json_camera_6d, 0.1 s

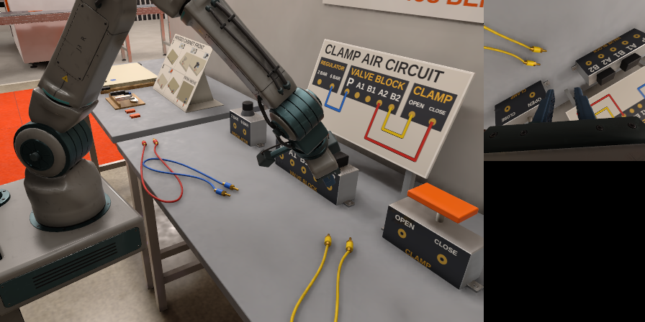R 174 27 815, 38 46 80, -32 -74 59, 31. Base. Camera 599, -1 -89 -46
{"arm": {"position": [0.174, 0.027, 0.815], "rotation": [-0.866, 0.481, 0.135, -0.322, -0.744, 0.585], "gripper": 0.031}, "base": [0.000, 0.000, 0.000]}

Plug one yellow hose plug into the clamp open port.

{"arm": {"position": [0.184, 0.050, 0.822], "rotation": [-0.821, 0.571, -0.015, -0.461, -0.646, 0.608], "gripper": 0.031}, "base": [0.000, 0.000, 0.000]}
